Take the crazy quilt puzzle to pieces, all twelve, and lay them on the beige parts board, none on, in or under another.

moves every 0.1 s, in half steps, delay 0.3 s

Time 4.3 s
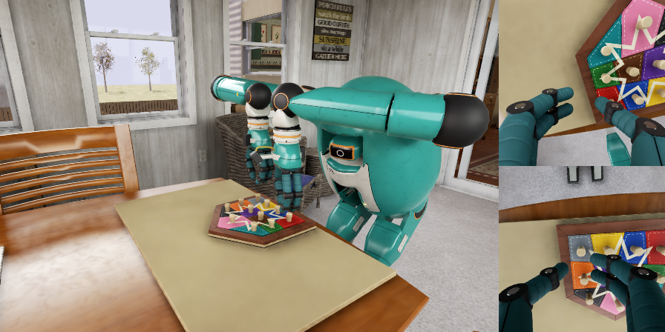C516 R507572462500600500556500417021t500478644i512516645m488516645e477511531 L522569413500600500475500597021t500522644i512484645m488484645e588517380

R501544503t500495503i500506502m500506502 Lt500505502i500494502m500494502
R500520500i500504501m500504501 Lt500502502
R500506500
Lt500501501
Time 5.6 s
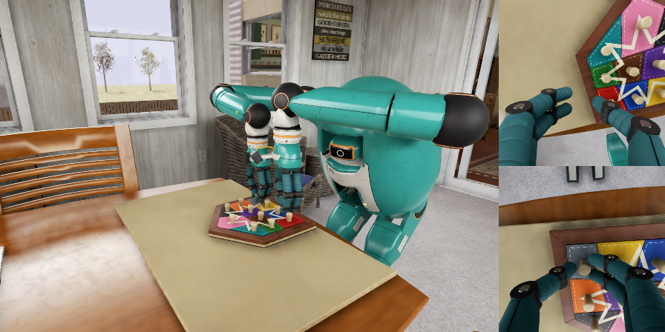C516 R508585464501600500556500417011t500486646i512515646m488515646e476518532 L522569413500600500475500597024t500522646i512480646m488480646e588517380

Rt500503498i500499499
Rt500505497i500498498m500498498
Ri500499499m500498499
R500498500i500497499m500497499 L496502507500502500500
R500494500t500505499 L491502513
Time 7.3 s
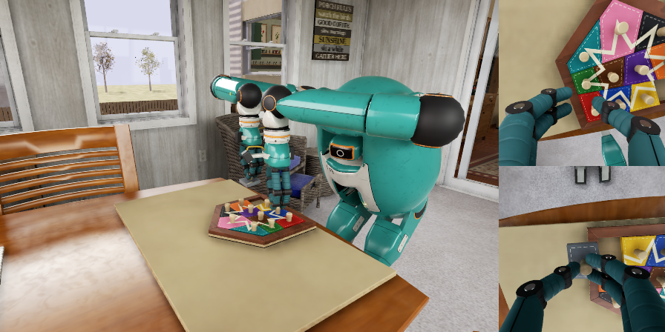C516 R499573479500600500556500417006t500490646i512513646m488514647e474512551 L516571422500600500476500597024t500522646i512480646m488480646e579518384

Rt500504498m500495498
hold
R500504500 L500506500
R500528500 L500534500
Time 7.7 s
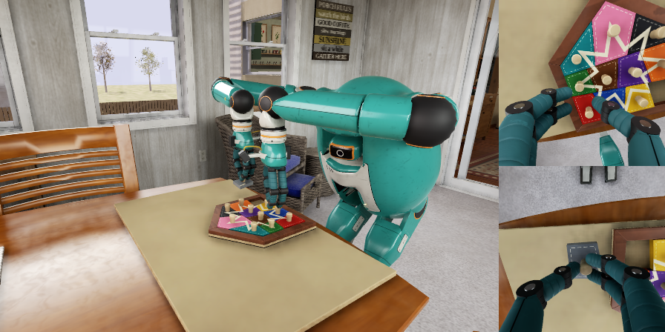C516 R495577485500600500557500418006t500490646i512513646m488514647e474513556 L515571424500600500476500597024t500522646i512480646m488480646e578518385

R501554498499502502500e497518498 L498562499
R501554498 L498560499
R500534500 L500542500
R500516500 L502520501
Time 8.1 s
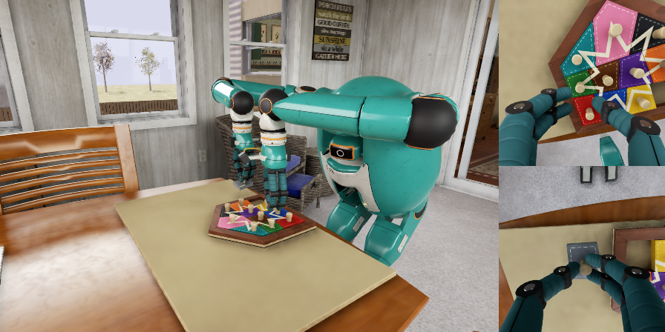C516 R496581485500600501556501417006t500490646i512513646m488513646e474515556 L515576423500600500476500597024t500522646i512480646m488480646e578521385

hold
hold
Rt500503499i500498499m500498499 Lt500496500i500503501m500503501
Rt500501500i500499500m500499500 Lt500495500i500504501m500504501
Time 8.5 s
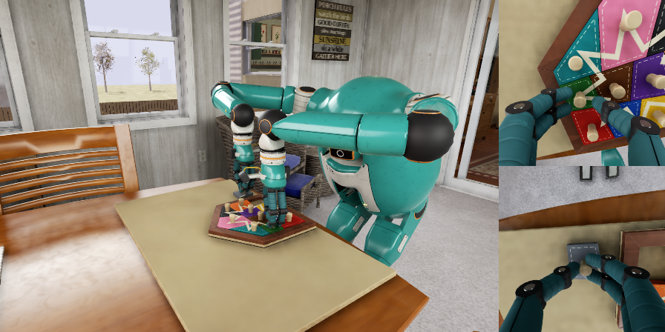C516 R496587484499600500556501417006t500490645i512513646m488513646e474517555 L515584423500600500476500597024t500522646i512480646m488480646e578524385

Rt500499500i500501500m500501500 Lt500495500i500505500m500505500
Rt500498500i500503500m500502500 Lt500495500i500506500m500506500
Rt500497500i500504500m500504500 Lt500495500i500506500m500506500
R500502500t500496500i500505500m500504500 Lt500495500i500505500m500505500
Rt500491499i500507500m500508500 Lt500495500i500506500m500506500
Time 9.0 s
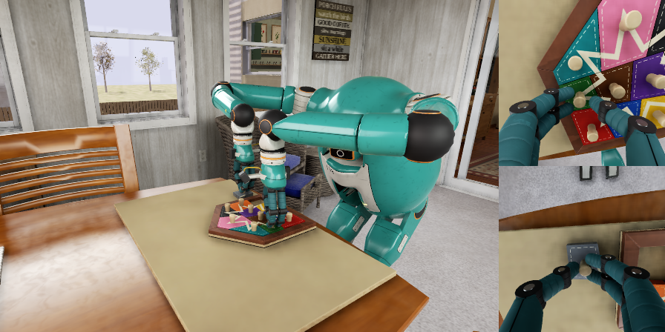C516 R496587484499600500556500417007t500489646i512513646m488513646e474517555 L515584423500600500476500597017t500517646i512483647m488483647e578524384

Ri500504500m500504500 Lt500499500i500501500m500506500
L500502500t500498499i500502499m500501499
Rt500498500 Lt500495498i500505498m500503498
R500496500 Li500504498m500501498
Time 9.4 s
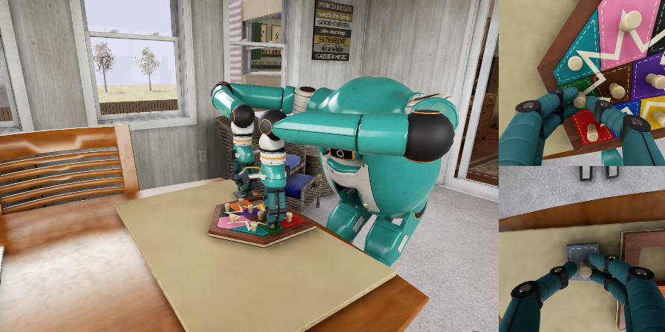C516 R496588485499600500556501417020t500482645i512519646m488519646e474517555 L515584423500600500476500597007t500513646i512488648m488489647e578524384

R500474500 L500498500m500502499
R499448497 L500494500
R501436479499500497500 L500476500
R500438460 L500456500
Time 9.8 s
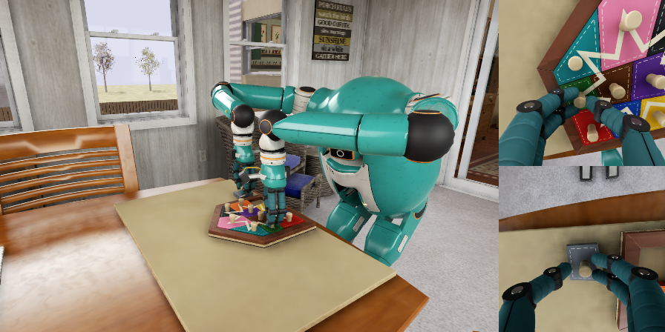C516 R496588485499600500556501417024t500478645i512520646m488520646e474517555 L515584423500600500476500597006t500512646i512488647m488490647e578524384

R501460451 L502440494
R500484452 L507436485
R500496452 L523458457
R500498452 L538486429
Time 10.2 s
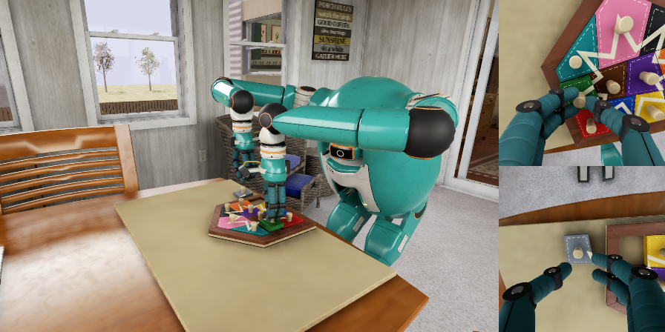C516 R496574479500600500556500417024t500479645i512520646m488520646e474512550 L515577423500600500476500597006t500512646i512488647m488490647e579520384

R500498452e506496454 L546504413502500501500
R500498452 L546508413
R500498455 L548512414
R500500455 L547516416e567498481
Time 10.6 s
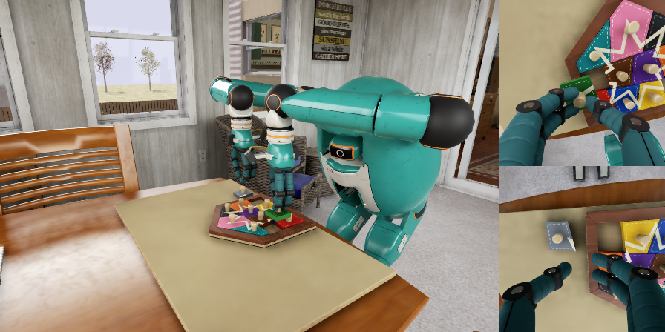C516 R496573470501600500556500417024t500479645i512520646m488520646e475513542 L519570415500600500476500597006t500512646i512488647m488490647e586518381

R500498452 L546524413e566494485
R499496457 L543530418i500505498
R500498474 L528520449
R501502491
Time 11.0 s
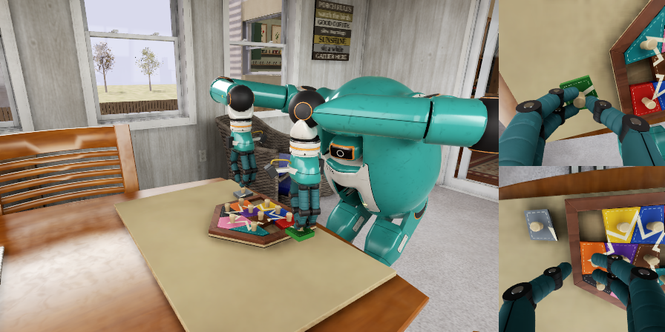C516 R496573460501600500556500417024t500479645i512520646m488520646e476512532 L530573396499600501476499597006t500512646i512488647m488490647e602518375

L499500502
L499500502
R500506500500498500500 L500506500
R498534503 L500528500
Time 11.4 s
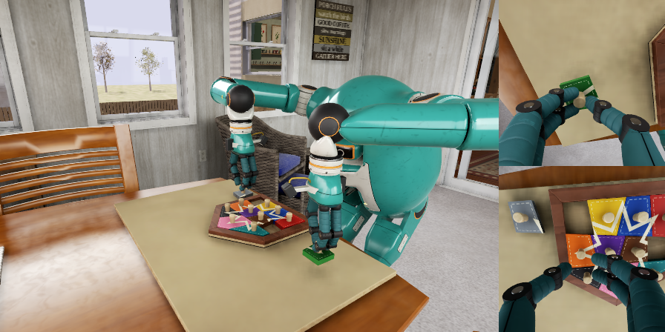C516 R496573454500600500556500417024t500479645i512520646m488520646e478512527 L536577385499600501476499597006t500512646i512488647m488490647e610518374

R496562507 L502550501499498497500
R496560507 L500548500
R499540502499500502500 L500534500
R500520500 L500518500
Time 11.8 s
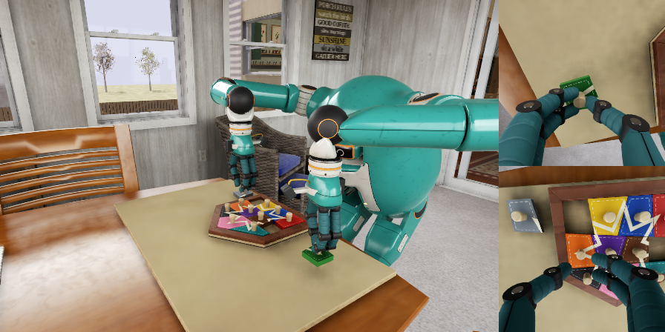C516 R496575454500600500556500417024t500479645i512520646m488520646e478514527 L536579385499600500476499597006t500512646i512488647m488490647e610519374

hold
hold
hold
R500500500t500504500i500496500m500496500 Lt500498499i500502500m500501500
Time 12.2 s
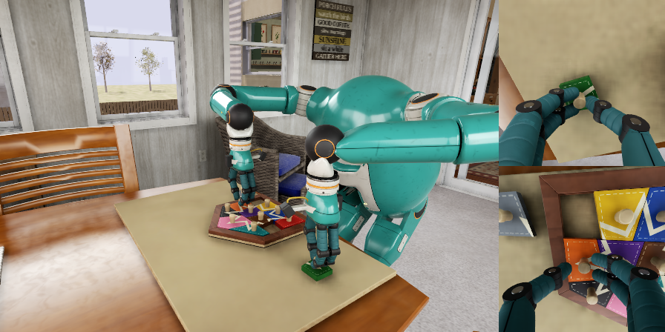C516 R495585454500600500556500417024t500479645i512520646m488520646e477519527 L536586385500600500475500597005t500512646i512488647m488490646e609522374

Lt500501500i500500501m500500501
Rt500504500m500496500 Lt500502500i500498500m500498500
Rt500504500i500496500m500496500 Lt500503500i500497500m500497500
Rt500504500i500496500m500496500 Lt500504500i500496499m500496499
Rt500504500i500496500m500496500 Lt500508500i500492500m500492500
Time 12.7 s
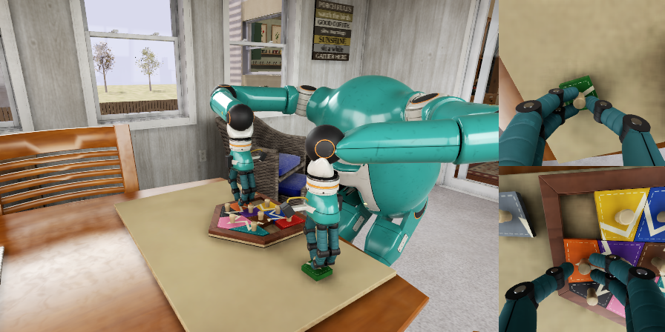C516 R495585455500600500556500417017t500482645i512517646m488517646e477519527 L536587385500600500475500597008t500513646i512487648m488489647e609522374

Rt500504500i500496500m500496500 Li500494500m500492500
Rt500504500i500496500m500496500 Li500496500
Rt500504500i500501500m500496500
Rt500501500i500499500m500499500
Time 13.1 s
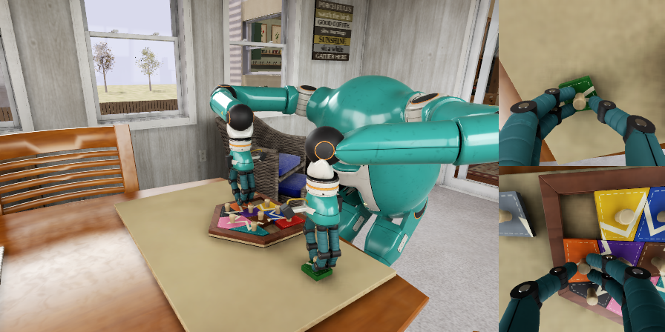C516 R495585455500600500556500417010t500486645i512513646m488513646e477519527 L536587385500600500475500597018t500519646i512482647m488484646e609522374

Rt500503499i500497499m500498499
Rm500499499
Ri500496499m500497499 L500486500
R500498500 L500460500
R500486500 L498440511500502500500
R500466500 L495434530
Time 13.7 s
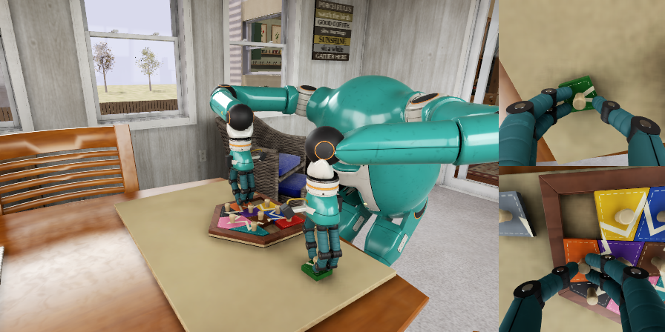C516 R495585454500600500556500417007t500488646i512512647m488511646e477519527 L536587385500600500475500597025t500522646i512480647m488479647e609522374

R499446502 L491448551
R496434507e501462510 L486474567
R480444523e495468530 L485492576500500500500e464494508
R455472552e488484559 L485498578
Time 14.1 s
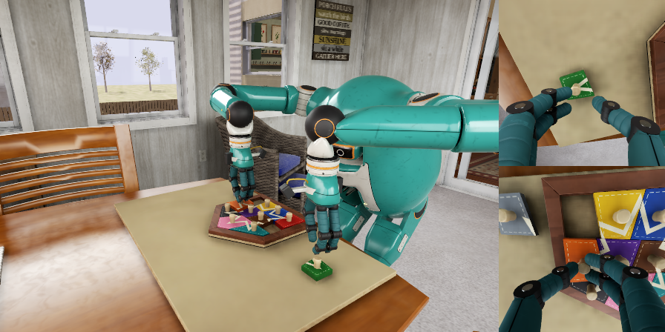C516 R495581454500600500556500417006t500488646i512512647m488511646e477517528 L535576388500600500476500597025t500522646i512480647m488479647e608518374

R439494573e485496578 L484494577
R435508579501500498500e488500585 L485500578
R436510578 L486498577
R434514577 L485498576
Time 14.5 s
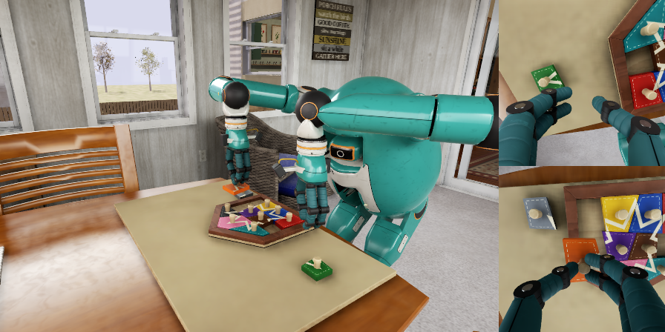C516 R490570460499600499556500417006t500488646i512512647m488511646e476511534 L532572403500600500476500597025t500522646i512480647m488479647e601516376

R435522579 L486500577
R435526579 L486498577
R449524560 L488498559
R476512527 L493500529
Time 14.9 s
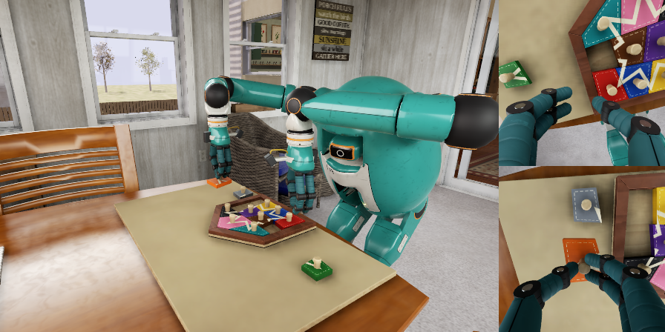C516 R476573477500600500556500417006t500488646i512512647m488511646e474512552 L529572420500600500476500597025t500522646i512480647m488479647e591517379

hold
R501500498 L501500498
hold
R502514501t500504498m500499499 L500518500
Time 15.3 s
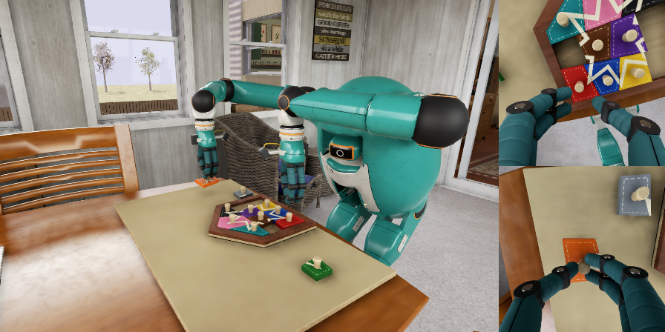C516 R466577489500600500556500417006t500488646i512512647m488511646e475514564 L527572432500600500476500597025t500522646i512480647m488479647e582518383

R503540499e498510499 L499550497
R503552499502502501500e498516496 L500564496502500501500
R500544500m500498500e498516496 L499552497
R500526500i500496499e499508497 L498528499
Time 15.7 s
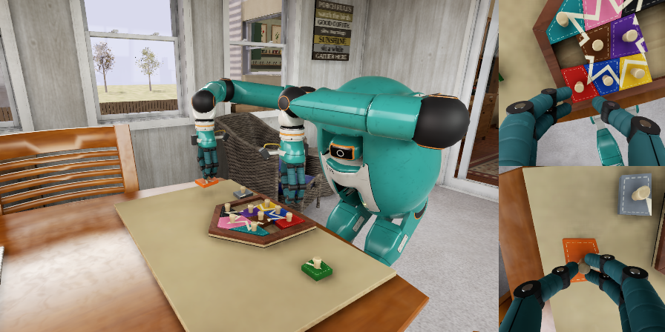C516 R466578489500600500556500417006t500488646i512512647m488511646e475515564 L527573432500600500476500597025t500522646i512480647m488479647e582518383

L500512500
hold
hold
R500504500 L500500500
